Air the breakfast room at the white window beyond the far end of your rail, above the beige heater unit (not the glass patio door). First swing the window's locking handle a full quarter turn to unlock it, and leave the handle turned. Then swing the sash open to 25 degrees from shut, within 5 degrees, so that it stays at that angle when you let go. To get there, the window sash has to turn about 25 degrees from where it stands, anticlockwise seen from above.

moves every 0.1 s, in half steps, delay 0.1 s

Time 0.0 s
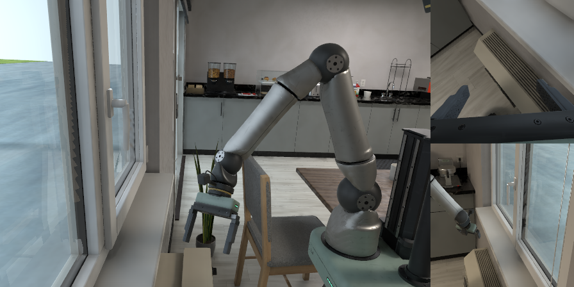C516 R498616425477581446414509551110e571501459

hold
R498492502504498506500
R494482506509494514500
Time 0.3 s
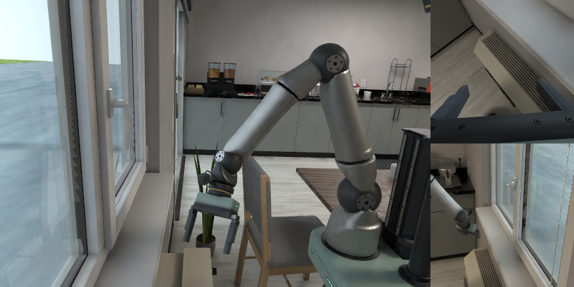C516 R498616425477581446414509550110e571501459

R487462511519486525500
R477442519530478539500
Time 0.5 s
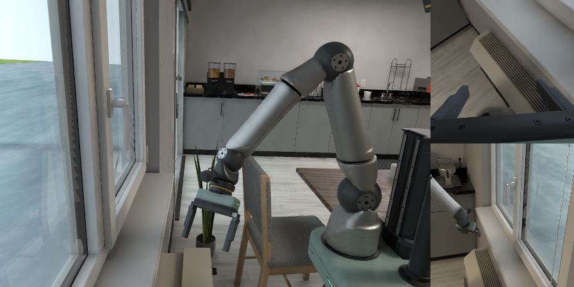C516 R497613426472582450412500548110e574500459

R471424525542470548500
R469410529552464550500
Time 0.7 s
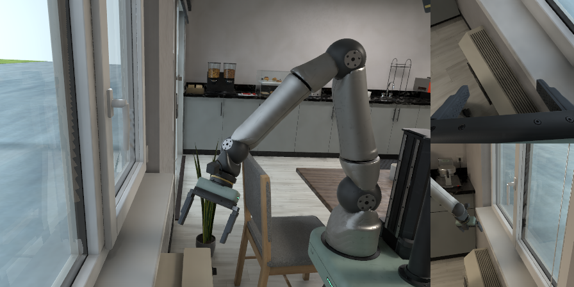C516 R494605428463583458410479537110e581497458

R467400531558460551500
R467396533560456545500
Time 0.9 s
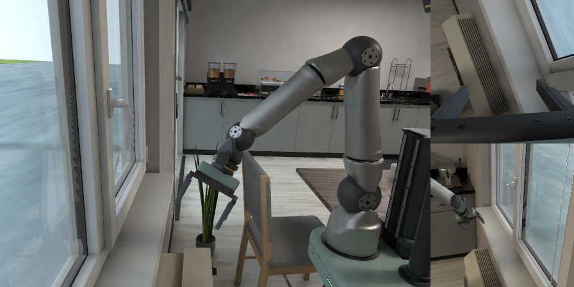C516 R490595431452582469412455516110e590495457

R467396533560454537500
R467396531561452531500
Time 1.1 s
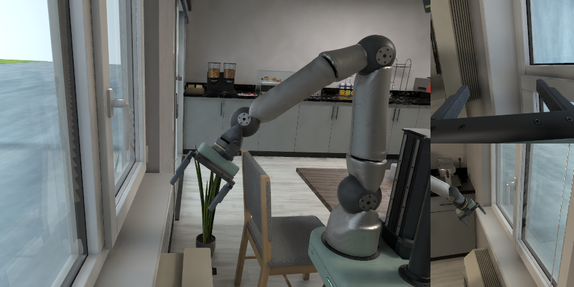C516 R487583435443579478421440489110e598494457

R469396529561450527500
R471398529561450521500
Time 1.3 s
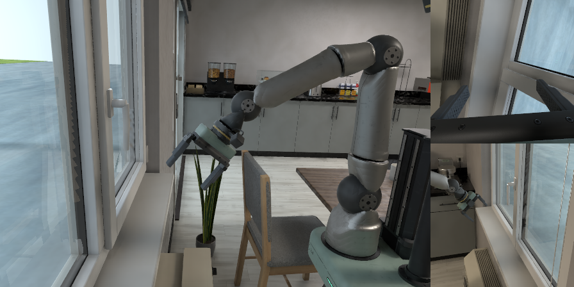C516 R483571438438577485433438460110e603494457

R471398529561448517500
R471398529559448515500
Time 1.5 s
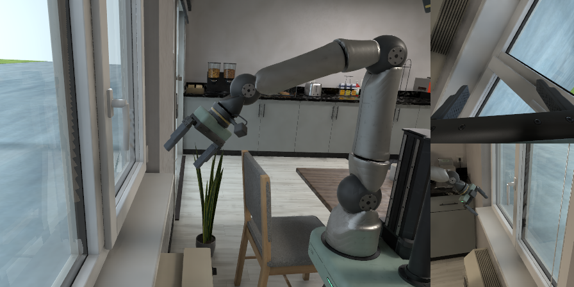C516 R480559441434575491448446434110e605494458

R471400527556448511500
R473406525554448506500
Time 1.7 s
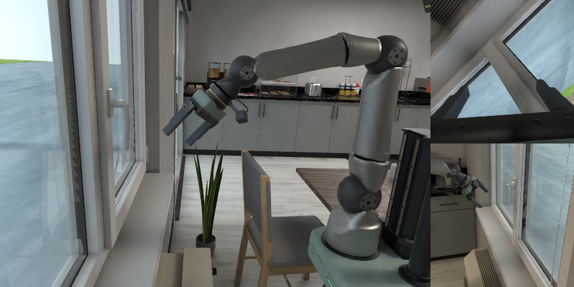C516 R477548445432573494466461414110e606494458

R475416521548454506500
R481428517540460504500
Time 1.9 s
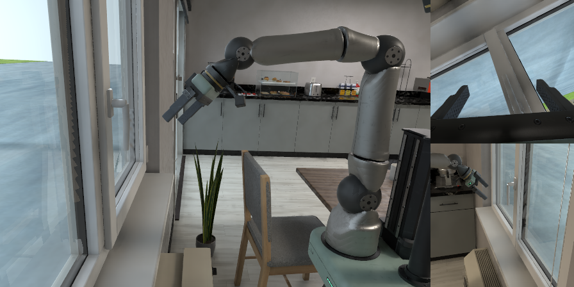C516 R474537447431573495485479403110e605494458

R485446513530470501500
R490466510520480503500
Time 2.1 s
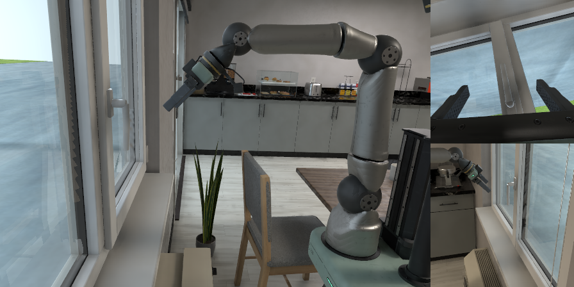C516 R472530449431573496499493400110e603494458

R494482504510490502500
R498494500
